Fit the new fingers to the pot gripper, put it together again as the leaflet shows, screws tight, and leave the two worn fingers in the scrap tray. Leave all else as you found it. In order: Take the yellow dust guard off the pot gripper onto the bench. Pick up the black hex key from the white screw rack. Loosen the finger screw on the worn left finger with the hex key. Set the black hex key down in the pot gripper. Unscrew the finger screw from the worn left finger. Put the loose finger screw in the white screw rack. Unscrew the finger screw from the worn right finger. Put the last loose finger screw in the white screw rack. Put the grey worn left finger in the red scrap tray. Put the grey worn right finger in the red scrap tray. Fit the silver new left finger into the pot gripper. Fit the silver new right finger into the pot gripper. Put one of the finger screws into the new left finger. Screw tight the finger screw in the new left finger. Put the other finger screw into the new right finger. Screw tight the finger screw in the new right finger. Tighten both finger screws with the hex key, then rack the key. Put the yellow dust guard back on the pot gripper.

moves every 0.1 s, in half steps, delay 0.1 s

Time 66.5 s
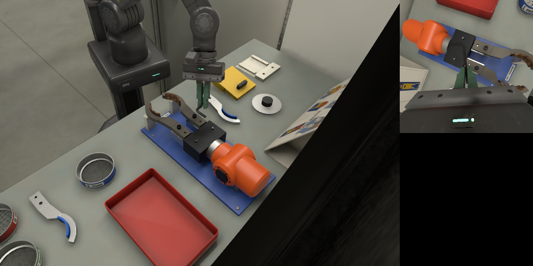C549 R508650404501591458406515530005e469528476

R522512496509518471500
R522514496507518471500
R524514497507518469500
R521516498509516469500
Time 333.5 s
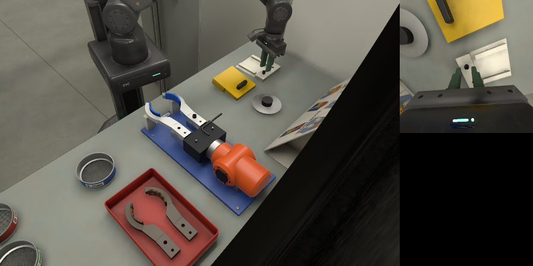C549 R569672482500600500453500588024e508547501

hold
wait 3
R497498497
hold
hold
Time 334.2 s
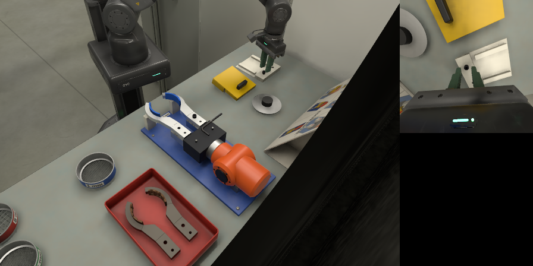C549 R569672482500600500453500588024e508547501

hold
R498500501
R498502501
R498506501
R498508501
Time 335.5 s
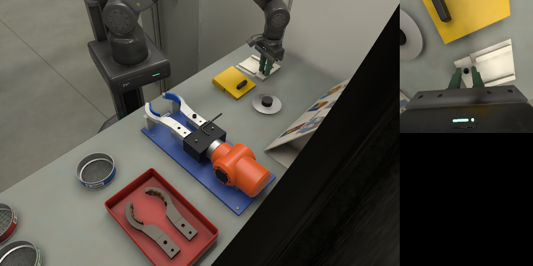C549 R569677482500600500453500588024e510549501

hold
hold
R498498501500498500496
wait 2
R498498499
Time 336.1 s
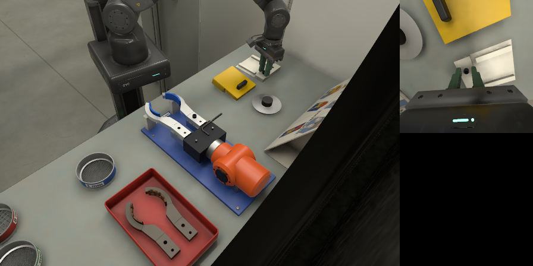C549 R569677482500600500452500588024e510549501

R498498499500500500496
hold
R498498499500500500496
hold
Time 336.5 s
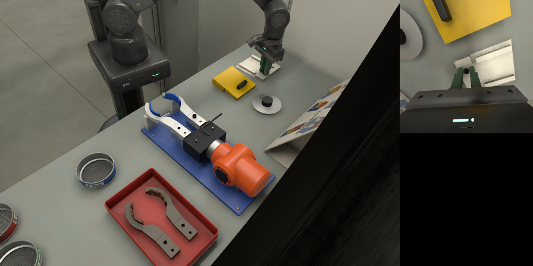C549 R569677482500600500452500588016e510549501

R498498499500500500497
hold
R498498501500500500497
R498498501500500500497
R498498499500500500497
R498498499501500498497
R498498499501500498497
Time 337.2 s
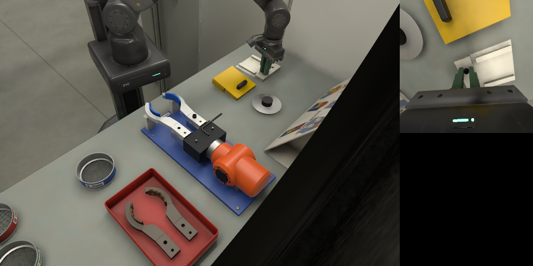C549 R569677482500600500452500588012e510549501

R498498501500500500497
R498498501500500500497
R498496501500500500497
R498490499500500500497
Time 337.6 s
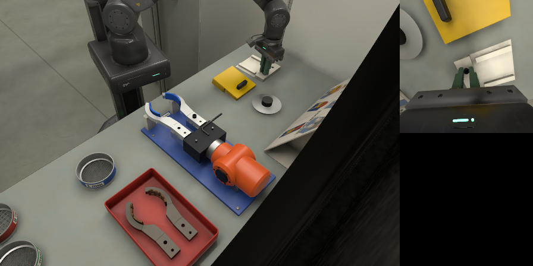C549 R569677482500600500452500588012e510549501

R500486500500500500497
R498484499500500500497
R498480499500500500497
R498468499500500500497
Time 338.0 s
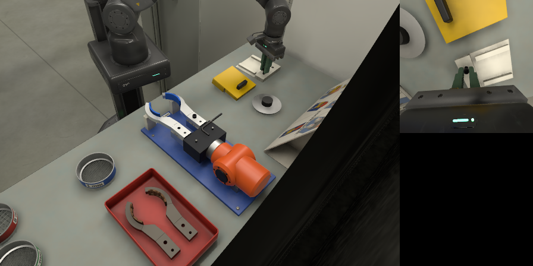C549 R569674482500600500452500588012e509548501

R498448501500500500497
R488438490500496500497
R470442468500484500497
R455454449500476500505
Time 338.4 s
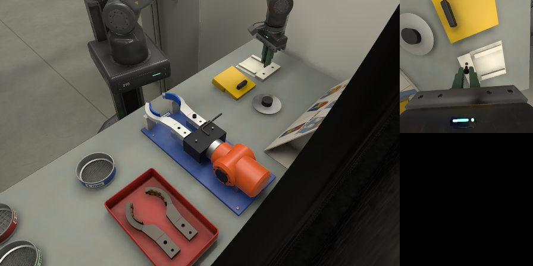C549 R568663480500600500450500586012e503543501

R447462440500472500500
R444472437500470500500
R442482435500468500500
R441488434499468502500
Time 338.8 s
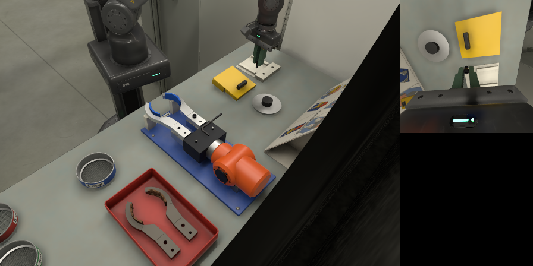C549 R556656467500600501432500574012e493536495

R439488433499468502500
R439488433498468499500
R439490433498468499500
R441490434500468500500
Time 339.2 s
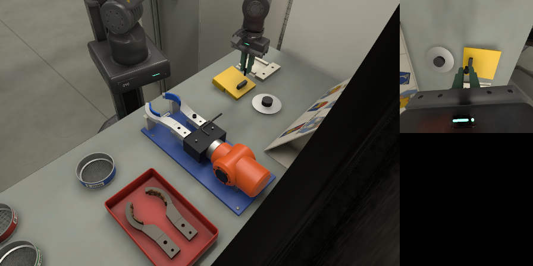C549 R544654453500600500417500555012e486533489

R441490434500468500500
R439488433498468499500
R438488435498468501500
R438490435499468502500
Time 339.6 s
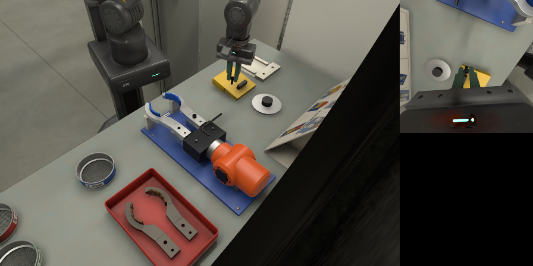C549 R531652439500600500406500534012e479531483

R439490433500468500500
R439488433500468500500
R439488433499468502500
R441490434498468501500
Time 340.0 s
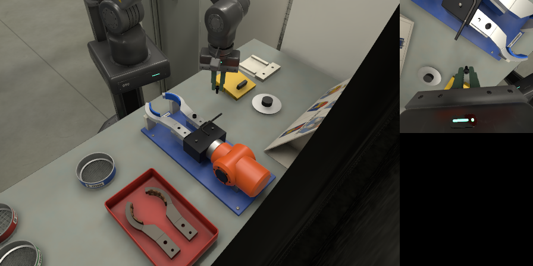C549 R516650423500600501400500507012e472529476

R441490434498468499500
R438488435500468500500
R438488435500468500500
R441498434499470502500
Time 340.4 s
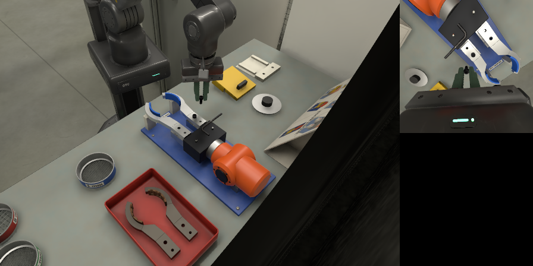C549 R505648411500600500401500486012e468529472

R442510435498470501500
R446516442498474499500
R454516451500480500500
R470518468500486500500
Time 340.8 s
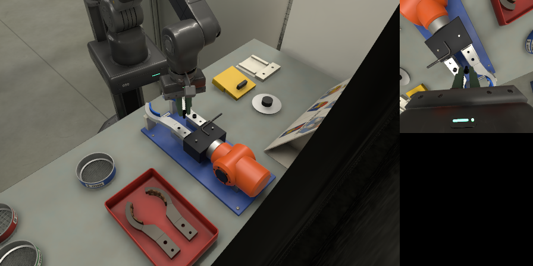C549 R493650397500600500406500466012e465531464

R487524488
R496520501
hold
hold
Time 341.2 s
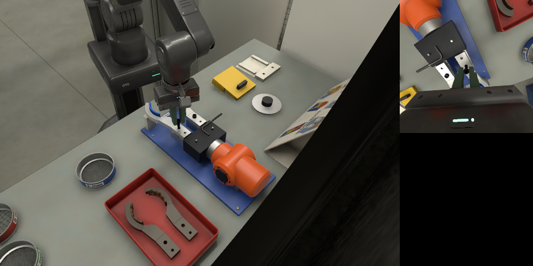C549 R490654394500600500407500462012e466534459

hold
hold
R501500502
hold
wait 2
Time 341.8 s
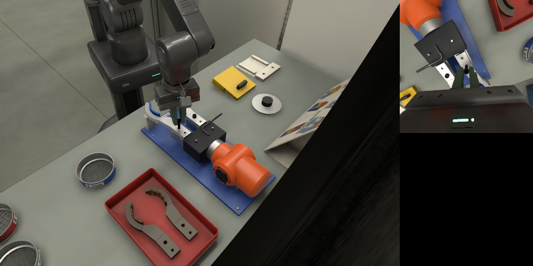C549 R490655394500600500407500462012e466534459

R499500502
R498502501
R498504501
R498506501
R499506502
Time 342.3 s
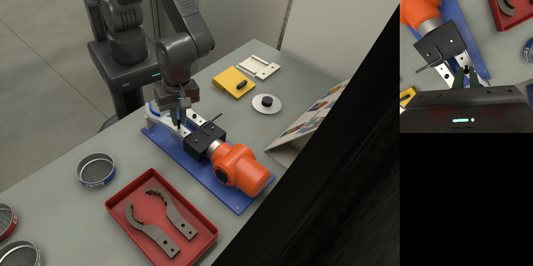C549 R490655394500600500407500462012e466534459

R499506502
R499506504
R499508504
R499508502
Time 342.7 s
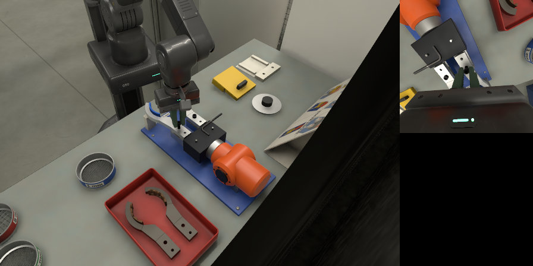C549 R490657395500600500407500462012e467534458

R500506500
R498504499
R498504501
R499504502
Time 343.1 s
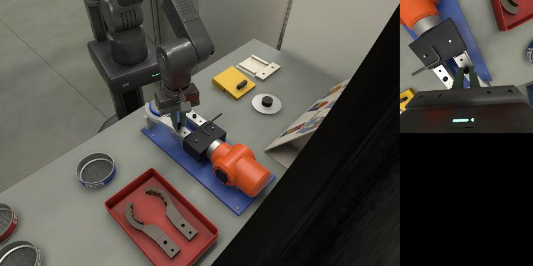C549 R490659394500600500407500462012e467535457

R499502502
R499502502
hold
hold
R499502502500522500500
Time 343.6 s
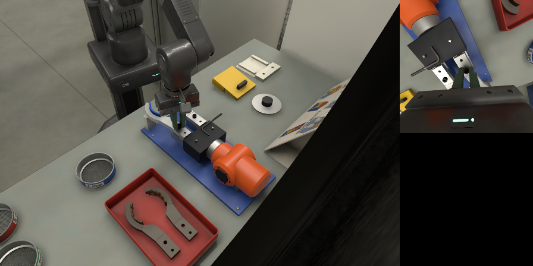C549 R490659395500600500407500462012e467535457

R499502502500546500500
R498502501500574500500
R498502501500594500500
R498502501500604500500
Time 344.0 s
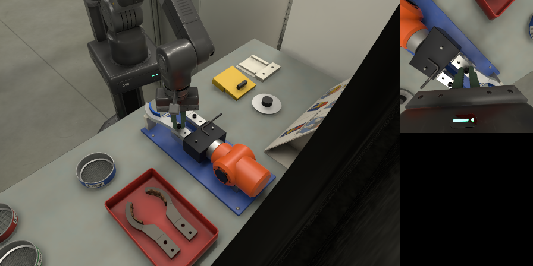C549 R490659394500600500400500502012e467535457

R498502501500606500500
R498502501500606500500
R498502501500606500500
R496502501500606500500
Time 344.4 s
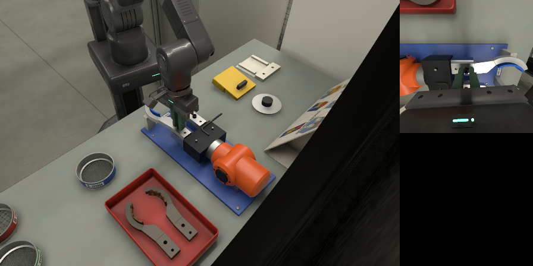C549 R490659394500600500430500571012e467535457

R496502501502606501500
R495502503502606501500
R495502503500606500500
R495500503499606502500
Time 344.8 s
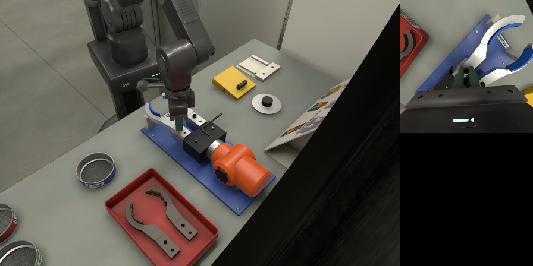C549 R490659394501600500501500600012e467536456

R497500503502606501500
R496500505502606501500
R496500505500606500500
R496500505500606500500
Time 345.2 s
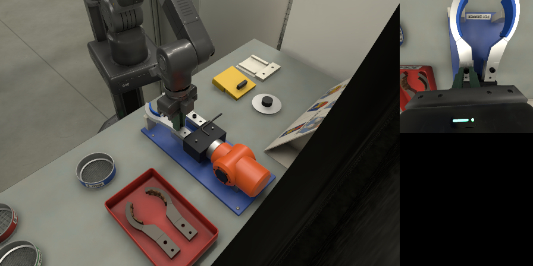C549 R490659394500600499571500571012e468535457

R496502505502606501500
R496502505502606501500
R496502505502608501500
R498502506501608498500
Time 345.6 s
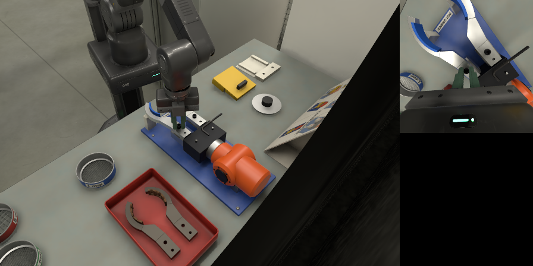C549 R490660394500600499600500500012e468535457

R498502506501606498500
R498502506502606501500
R498502506502606501500
R498502506500606500500
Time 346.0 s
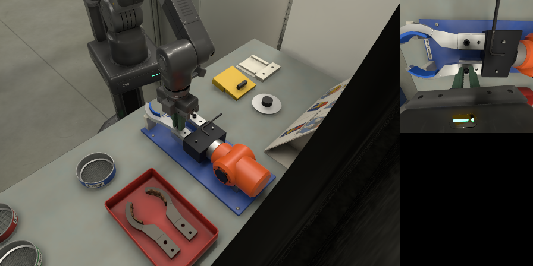C549 R490660394500600499564499423012e468536457

R498502506501606498500
R499502504501606498500
R499502504502606501500
R499502504502606501500
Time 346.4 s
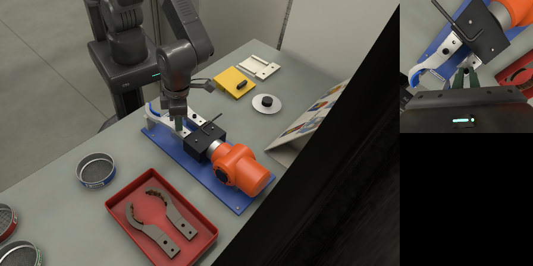C549 R490660394500600499501499400012e467535457

R499502504500602500500
R499502504500584500500
R499502504500562500500
R499502502500534500500
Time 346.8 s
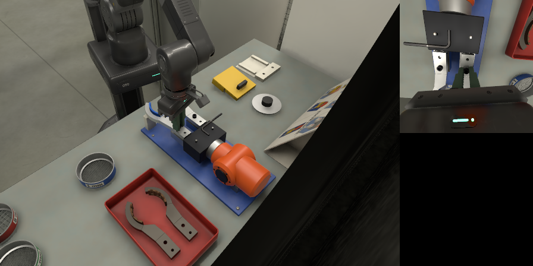C549 R490660394499600500438499421012e468536456

R499500502500512500500
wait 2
R499502502500500500514
R499502502500500500508
hold
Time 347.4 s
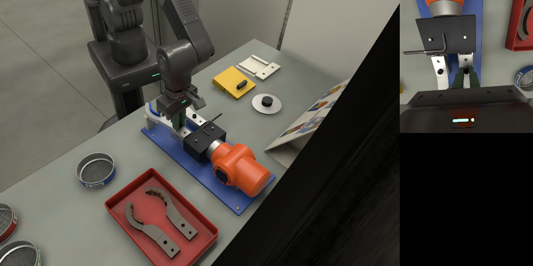C549 R490660394499600499431499428012e468536456

hold
hold
hold
hold
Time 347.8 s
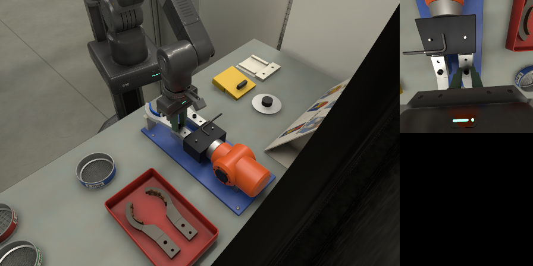C549 R490660395499600500431499428020e468536456

hold
R499498502
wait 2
R498498501500478500500
R498498501500454500500
R499498502500428500500
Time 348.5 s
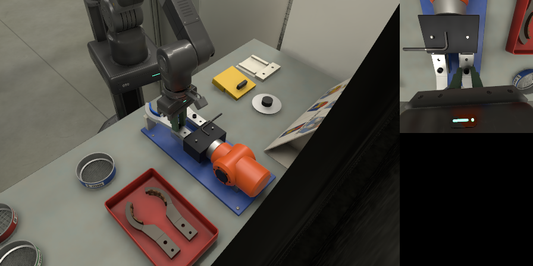C549 R490660395499600500439499420020e468536456

R499500502500406500500
R499500502500396500500
R499498502500396500500
R499498502500396500500
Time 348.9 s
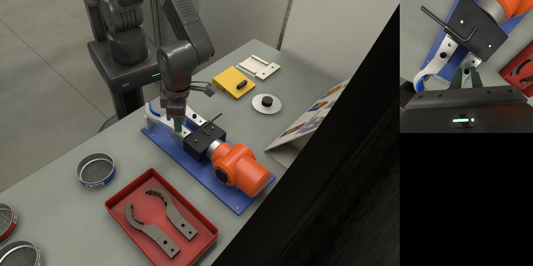C549 R490660395500600499504499400020e468536456

R499498502500394500500
R498500499500394500500
R498500499500396500500
R499498502500396500500
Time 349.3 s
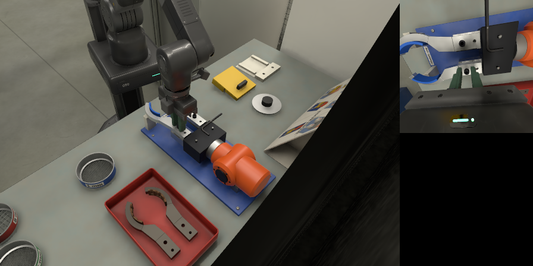C549 R490660395500600499573499432020e468536456

R499498502500396500500
R499498502500396500500
R499500502500394500500
R499498502499394502500
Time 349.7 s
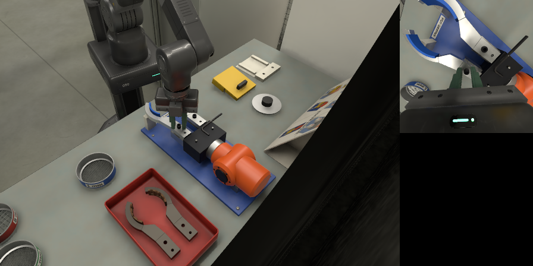C549 R490660395501600500600499503020e468536456

R499498502499396502500
R499498502500396500500
R498500501500394500500
R498500501500394500500
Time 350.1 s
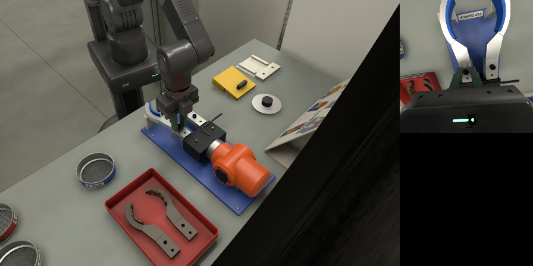C549 R490660395500600500569500573020e468536456

R499498502500396500500
R500498500500396500500
R500498500500396500500
R499500502500396500500
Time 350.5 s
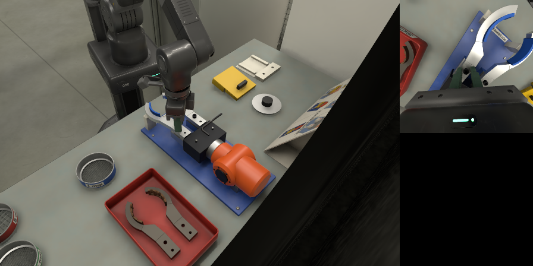C549 R490660394500600500498500600020e468536456

R499498502500394500500
R498498501500394500500
R498498501498396499500
R499500502498396499500
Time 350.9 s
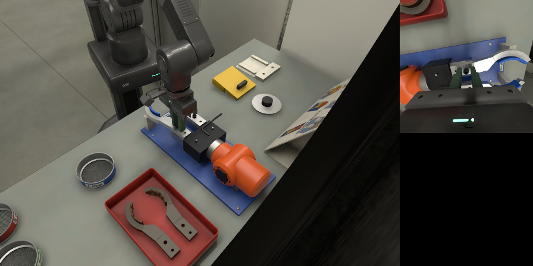C549 R490660394500600501428500569020e468536456

R499500502500394500500
R499498502500394500500
R499498502500400500500
R499498502500418500500
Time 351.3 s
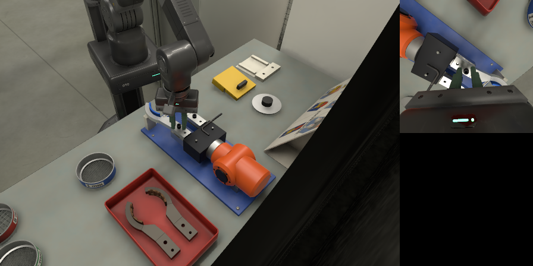C549 R490660394500600500400500498020e468536456

R498500501500440500500
R498500501498468499500
hold
R499498502500498500500
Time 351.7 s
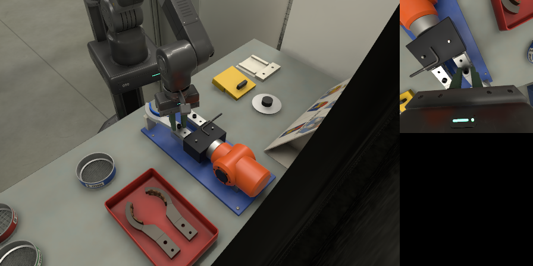C549 R490660395500600500407500462020e468536456

hold
hold
R499498502500502500496
hold
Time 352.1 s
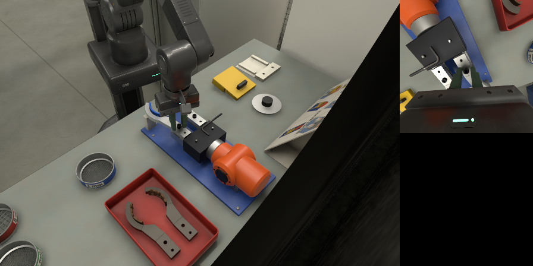C549 R490660395500600500408500462020e468536456

R500498500500500500500
hold
hold
R499500502500500500496
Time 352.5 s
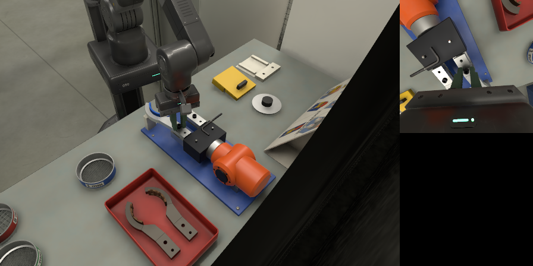C549 R490660394500600500407500462016e468536456

hold
R499500502500500500497
hold
R498500501500500500497
R498500501500500500497
R498500501500500500497
R499500502500500500497
R499500502500500500497
R499500502500500500497
R499500502500504500497
R498500501498522499497
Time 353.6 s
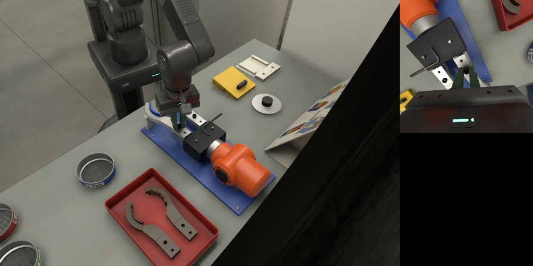C549 R490660394499600500407500462012e468536456

R498500501498544499497
R499500502500572500505
R499500502500594500500
R499500502500602500500
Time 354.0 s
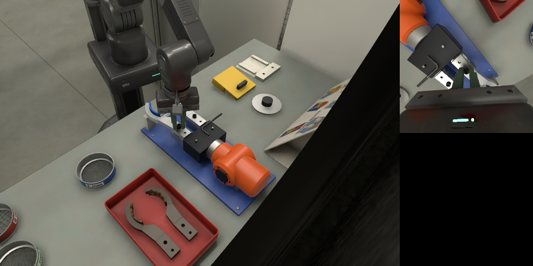C549 R490660394500600500400500493012e468536456

R498500501500604500500
R497500503500604500500
R497500503500606500500
R497500503500606500500
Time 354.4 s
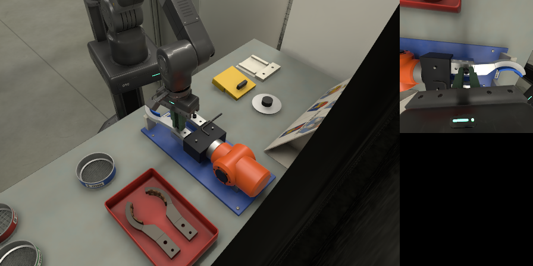C549 R490660394500600500424500565012e468536456

R497500503500604500500
R497500503500604500500
R497500503500606500500
R497500503500606500500
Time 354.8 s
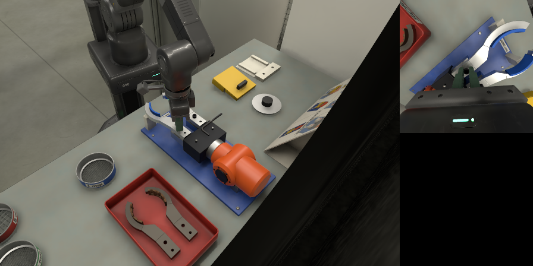C549 R490660394500600500491500600012e468536456

R499500504500604500500
R499500504500604500500
R499500504501604498500
R497500503501604498500
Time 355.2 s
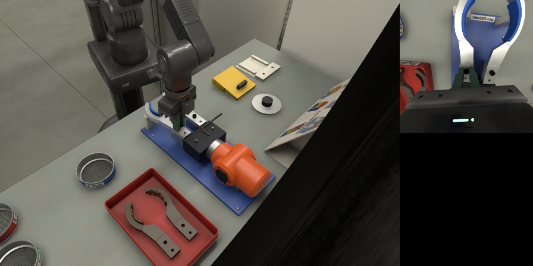C549 R490660394500600499564501577012e468536456

R497500503502606499500
R499500504502606501500
R499500504500604500500
R499500504500604500500
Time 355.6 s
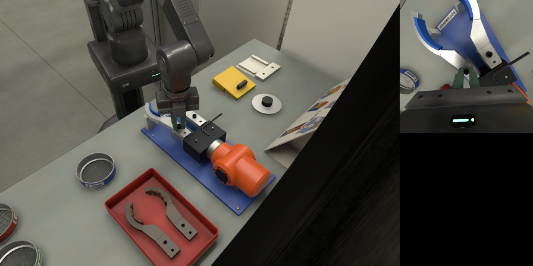C549 R490660395500600500600500509012e468536456

R499500504500606500500
R499500504500606500500
R499500504500604500500
R499500504501604498500
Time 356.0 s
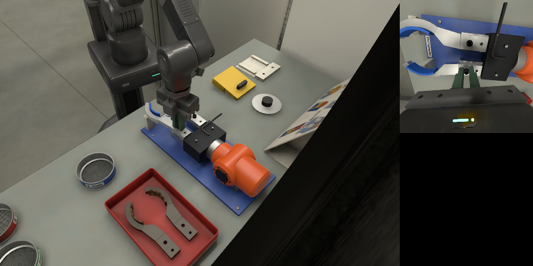C549 R490660395500600499577500436012e468536456

R499500504501604498500
R499500504500604500500
R499500504500606500500
R499500504500606500500
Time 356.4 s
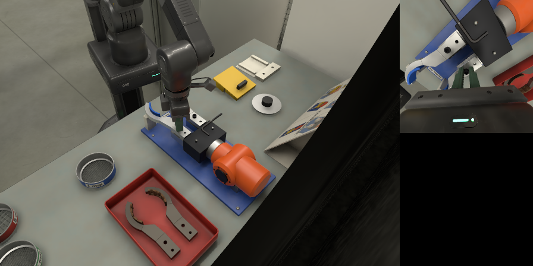C549 R490660395500600499510499401012e468536456

R499500504500602500500
R499500504500582500500
R499500504500560500500
R499500504500532500500
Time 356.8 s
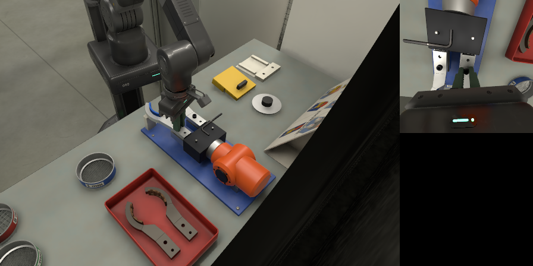C549 R490660394499600499442499418012e468536456

hold
hold
R499500504500500500514
R499500504500500500508
